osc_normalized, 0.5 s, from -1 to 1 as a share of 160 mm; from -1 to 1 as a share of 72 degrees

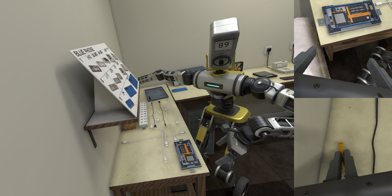R 186 -886 28, -10 -60 -79, -94 31 -12, 8. L 402 194 68, 27 -55 -79, -90 -44 0, 108. Base. Camera 899 425 612, -51 -75 -41, -77 62 -17

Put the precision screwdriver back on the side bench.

[0.005, 0.001, -0.049, 0.000, 0.000, 0.000, 0.99, 0.000, 0.000, 0.000, 0.000, 0.000, 0.000, -0.97, 0.000, 0.000, 0.000]
